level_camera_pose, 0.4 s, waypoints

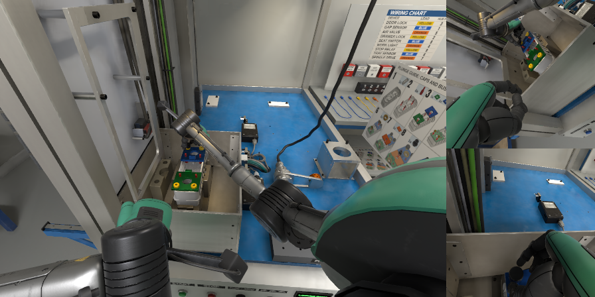R -124 457 636, -36 91 22, 52 1 85, 15, tips 14 26 124, 15 68 125, 6 44 73, -10 40 66, -22 40 59. L -128 364 199, -35 93 7, 4 9 -100, 0, tips 33 -78 95, 29 -110 121, 5 -40 64, -10 -37 59, -22 -38 54. Base. Head -36 36. Camera 1437, 1 60 80, 100 -2 0
R469614409464591522552501585015t500500500i500500500m500500500r500500500l500500500 L468591300465593507504509400000t500500500i500500500m500500500r500500500l500500500 B500500500 E500500

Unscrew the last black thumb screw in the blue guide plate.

R469614409464591521551501586007t501505500i500495500l501500500 Li501501500r500500501
